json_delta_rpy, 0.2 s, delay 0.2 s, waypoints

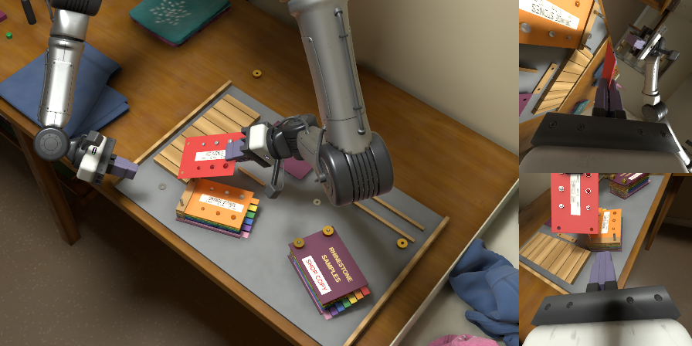R 304 26 949, -63 68 -37, 74 68 0, 0. L 123 155 996, 56 -66 -50, 50 -21 84, 1. Base. Camera 651 893 2185, -37 -45 -81, -78 63 0

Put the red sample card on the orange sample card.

{"right": {"position": {"x": 0.3, "y": 0.0, "z": 0.1}, "rotation": {"roll": 0.0, "pitch": 0.0, "yaw": 0.6}}, "left": {"position": {"x": 13.2, "y": 28.8, "z": -23.5}, "rotation": {"roll": -2.7, "pitch": -15.3, "yaw": -3.6}}, "base": {"forward": -0.1, "left": -0.3, "turn_left": 0.0}}
